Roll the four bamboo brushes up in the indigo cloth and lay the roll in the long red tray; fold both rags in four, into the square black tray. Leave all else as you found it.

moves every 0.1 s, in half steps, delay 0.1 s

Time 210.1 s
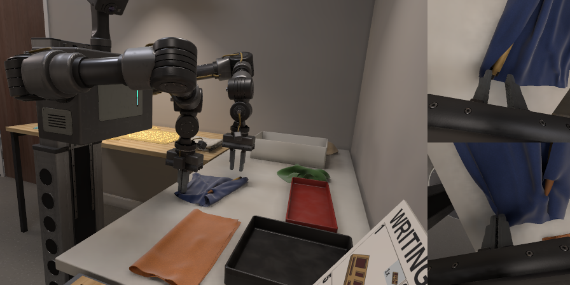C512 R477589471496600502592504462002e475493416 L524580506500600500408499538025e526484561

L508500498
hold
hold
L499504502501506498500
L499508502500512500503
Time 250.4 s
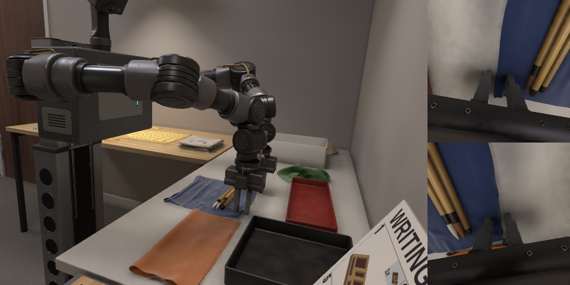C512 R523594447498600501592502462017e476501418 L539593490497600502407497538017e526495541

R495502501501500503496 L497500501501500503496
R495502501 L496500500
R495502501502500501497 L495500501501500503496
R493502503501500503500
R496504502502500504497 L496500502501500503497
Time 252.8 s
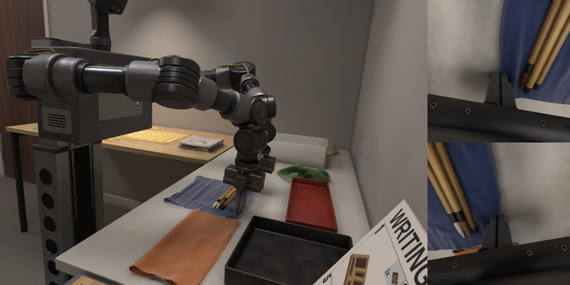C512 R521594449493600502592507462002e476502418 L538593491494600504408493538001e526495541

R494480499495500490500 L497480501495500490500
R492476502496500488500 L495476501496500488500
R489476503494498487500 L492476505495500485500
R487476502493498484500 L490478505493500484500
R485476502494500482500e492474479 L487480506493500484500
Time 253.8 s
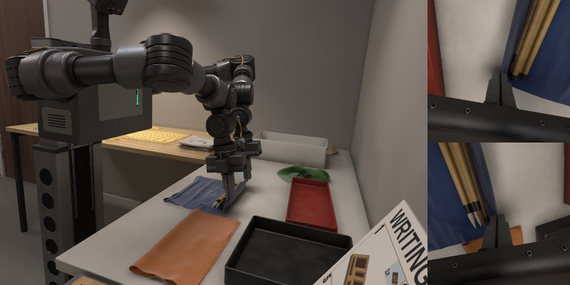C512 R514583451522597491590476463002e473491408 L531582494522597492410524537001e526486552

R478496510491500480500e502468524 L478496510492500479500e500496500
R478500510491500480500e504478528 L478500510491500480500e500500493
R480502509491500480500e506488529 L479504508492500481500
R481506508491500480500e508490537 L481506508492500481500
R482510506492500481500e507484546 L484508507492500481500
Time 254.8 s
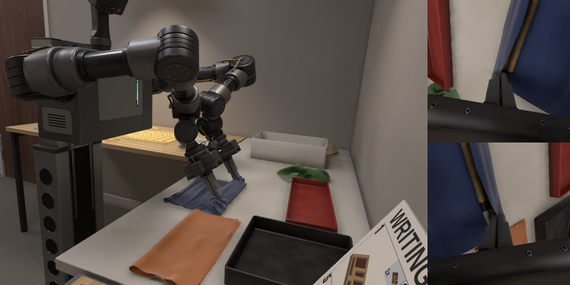C512 R506586454551583478577445469002e476487426 L523585497551584480423555532001e526490541

R493508503499500495500 L493508503499500495500e498506480
R495506501 L496506502498500496500e495496478
R497504501499500497500 L497504501
hold
hold
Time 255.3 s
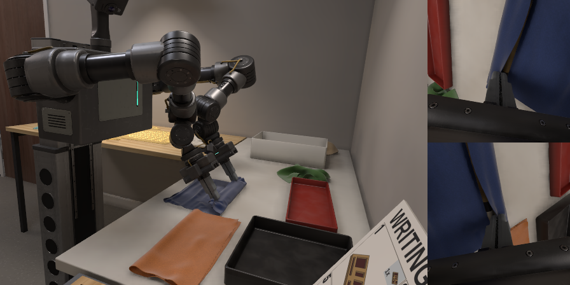C512 R505587454554581478575442469002e477488428 L521587498553582479424557531001e525490537

hold
R497504501499500502514 L499502502500500500514
R495506501501500503506 L496506502502500501506
R495506501 L493506503
R496502502502500501503 L495504501501500503505
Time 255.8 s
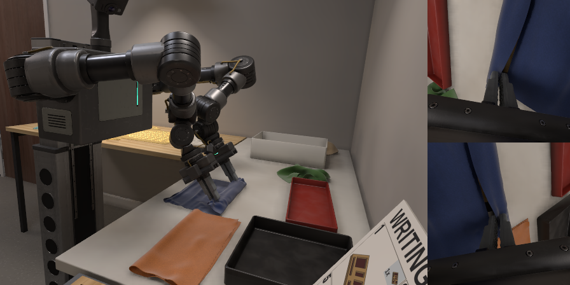C512 R504588455553582478576443469005e477489428 L521588498553582479424557531005e525491537

R496502502 L496502500
R496502502501500503506 L496502500501500503507
L495502501
R499502502501500503500 L496502502501500503500
R496502502501500503500 L495502501501500503500
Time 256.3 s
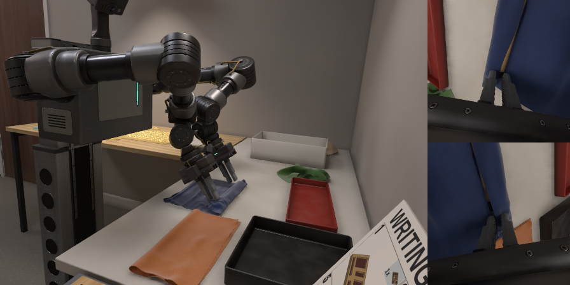C512 R503588455551583478577445469011e477489428 L520588498551584480423555532012e525491538

R493502503501500503504 L493502503501500503503
R491504504502500504500 L489504503502500504500
R488504504502500504500 L489504503
R485504505502500504500 L486504503502500504500
R482502506502500504503 L485502505502500504503
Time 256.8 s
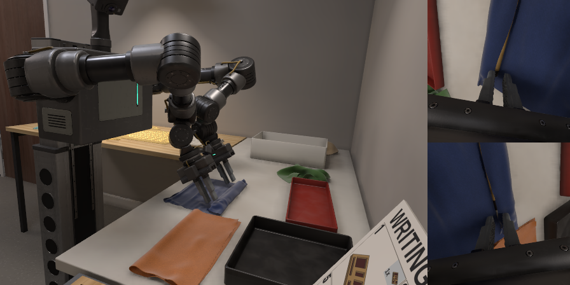C512 R501589456548585480579447468015e477490427 L517589499548585481421552533015e525491537

R479496508501500505500 L481496508501500505500
R476492509501500505500 L476492509501500505500
R474488512501500505500 L472488509501500505500
R468486514503500507500 L468488511503500507503e487468471
R465488516504500509500e497480512 L464488513505500510500
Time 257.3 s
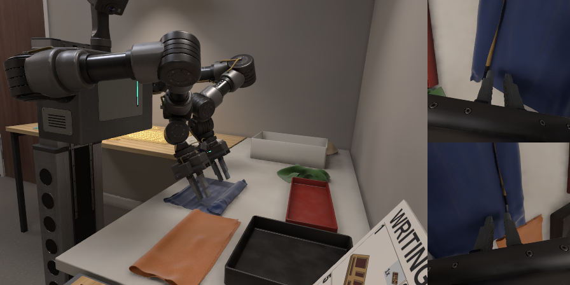C512 R494587459544588481581452467018e477487428 L511587502544588482419547533021e524487533

R462492517506500513503e496476507 L460490516506500513500
R458494519506500520500e495478492 L452494518508500519500
R456494518511502525504e494486475 L450496521511500525500
R452498518513500529500 L448496520513500529500
R453498516512500531500 L448494520512500531503
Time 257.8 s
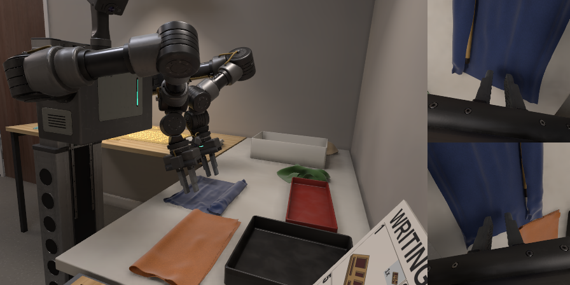C512 R483586464527596488588470464022e475483425 L499585506527596490412529536021e523482536

R454498519512500531500 L449496518512500531500
R460496520511500528500 L454496519511500528504
R466498517510500522500 L463498515510500522500
R474498512509500517505 L469498512508500519500
R480504506504500512500 L479502508506500513500
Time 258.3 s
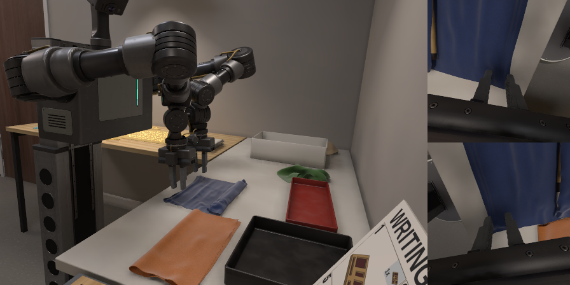C512 R473585468505600497592494462022e475485418 L488585511505600499408505538025e524482543

R485510505502500508500 L486508508504500509500
R488514504501500505500 L490512505
R492514505502500504500 L493512503501500503500
L496508502
hold
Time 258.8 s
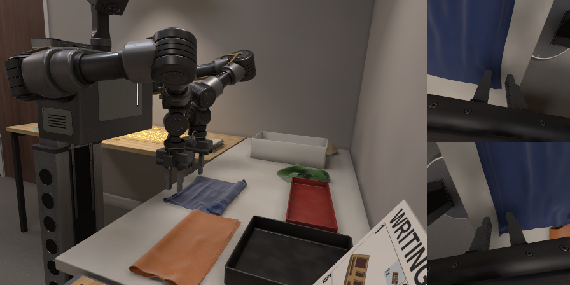C512 R470588469500600499593499462027e475488418 L485587512501600501408500538025e525485543

R500500500500500500503 L500500500
R500500500500500500503
R500500500500500500496
hold
hold
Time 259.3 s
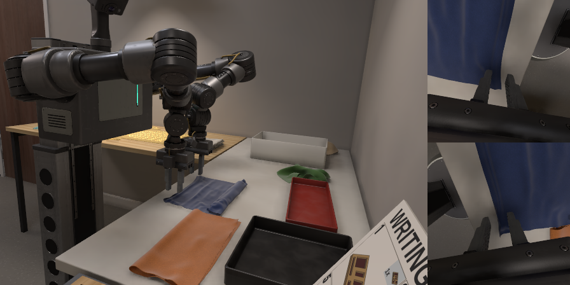C512 R470588469500600499593499462025e475489418 L485587512501600501408500538025e525485543

R499512502499500497500 L500514500
R499524502 L500526500499498497500
R500526500499500497500 L502530501498498496500
R501520498499500497500 L500524500498500496500
R500514500499500497500 L500518500
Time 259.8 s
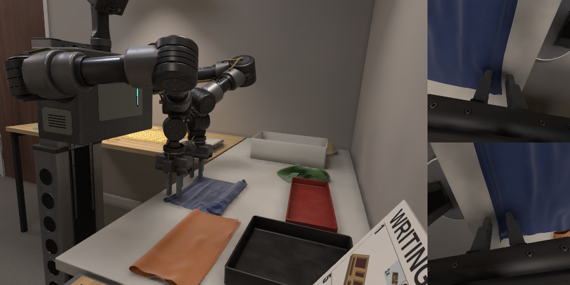C512 R470593469503600499593497462025e476493419 L485593512503600500407503537025e526491542

R497508501 L498512499
R499504502 L500506500
R500502500498500499500
hold
R500502500500500500496 L500506500500500500496
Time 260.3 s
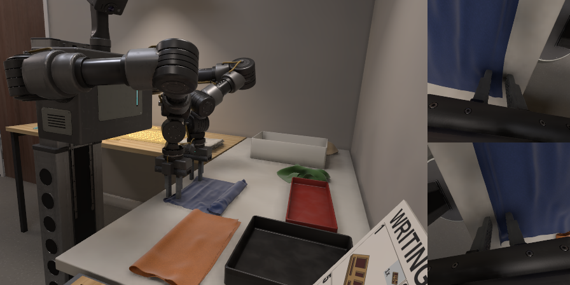C512 R470594469504600498592496462025e476493420 L485593512503600499407503538025e526492542

R503502499 L503506499
R505502499500500500492 L505506499498500499492
R507504497499500497500
R507504497499500497497 L505504499501500498497
L508506498501500498500
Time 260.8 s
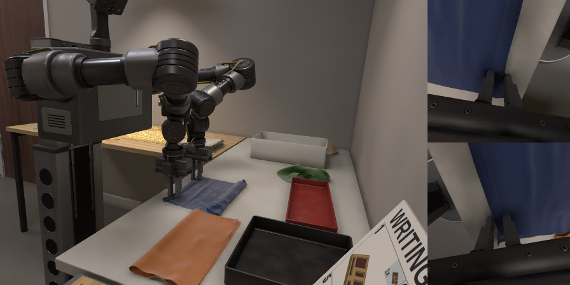C512 R471594469505600498593495462015e476493419 L486593512504600499407504538014e526492542

R508504495498500499495 L508506498499500497496
R508504495498500496500 L508506498
R507504497498500496497 L507506497498500496497e497500489
R507504497498500496500 L508506498499500495500
R507504497498500496495 L507506497499500495500
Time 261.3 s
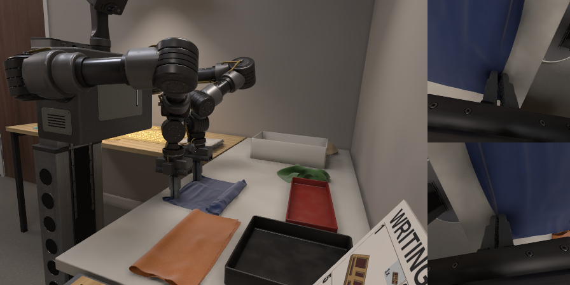C512 R472594469507600497592492462003e476493420 L487593511506600498408507538007e526491541

hold
hold
hold
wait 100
R504502498
L508504498
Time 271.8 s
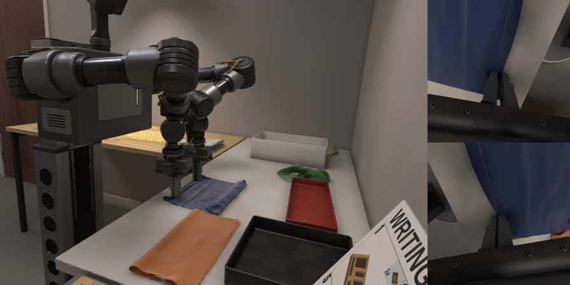C512 R472594469508600496592491462002e476493421 L487593511507600498408508538007e526491540

R504500498 L507502497
R503500499502500501500e498492499 L507502497500498500495
R501500498e498494499
R501498498501500503500 L503500499
L500500500500500500500
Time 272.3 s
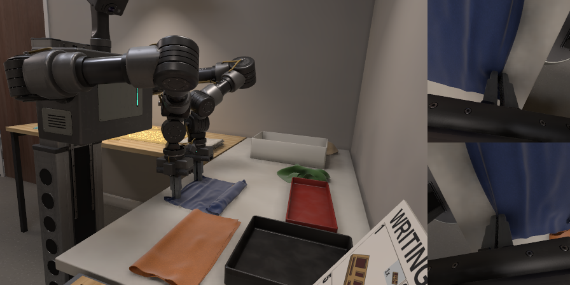C512 R473594468508600497592492462002e476492420 L488593511507600498408507537002e526491540

R500498500 L500500500501500503500
R500494500 L502496501
R500490500502500501500 L502492501
R500486500 L500486500
R498484499 L501482498502500501500
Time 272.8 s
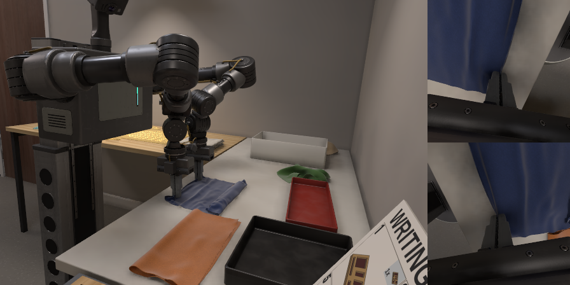C512 R473592468506600497592493462002e476490419 L488592511506600498407506537002e526489542

R500486500499500502500 L500482500
R500488500 L500486500
hold
R500498500
hold
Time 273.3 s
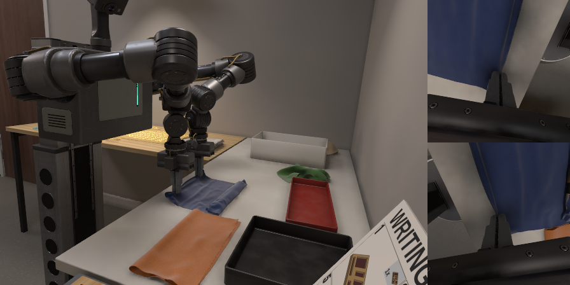C512 R473589468505600497592494462002e475488419 L488589511506600498407506537002e525486542

hold
hold
R501488498 L503488499
R504476498 L504474498
R507466497 L507462497
R508464495 L507460497
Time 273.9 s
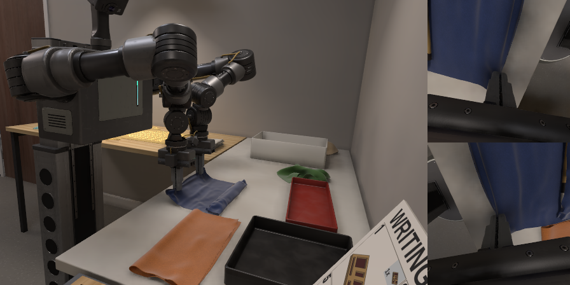C512 R474585468505600497592494462002e474484418 L489584511506600498407506537002e525481544

R510462495 L510458495
R512462496 L513458494
R516462493 L516458493
R520460491 L519456492501500503500
R525460489502500501500 L523458488e488458528
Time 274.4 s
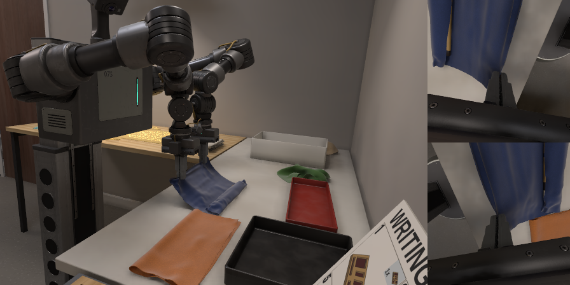C512 R477575466506600497592494462002e472476415 L493573509505600499407505537002e522471550

R531460488501500503500 L529460487
R534462486501500503500 L534464486502500501500
R535468484 L538466483
R538470483501500503500e488478486 L543470484501500503500
R541474483e489480491 L545472483501500503500
